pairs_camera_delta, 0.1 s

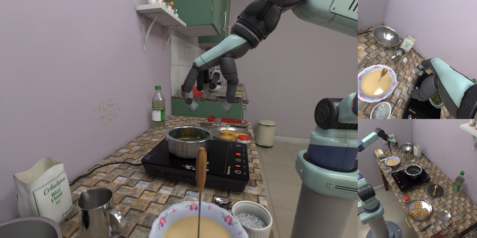R 65 -30 377, 0 96 28, -97 -7 24, 51, tips 15 15 124, 23 82 125, 6 80 125, -10 40 65, -21 39 59. Camera 380, 0 -96 -27

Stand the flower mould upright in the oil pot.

position x=-18 y=+15 z=-55 rotation rx=+0.0 ry=-5.8 rz=-1.6 grip=-5 thumb thumb_x=+0 thumb_y=+4 thumb_z=+0 index index_x=+0 index_y=-2 index_z=+0 middle middle_x=+0 middle_y=-1 middle_z=+0 ring ring_x=+0 ring_y=+0 ring_z=-1 little little_x=+0 little_y=+0 little_z=-1
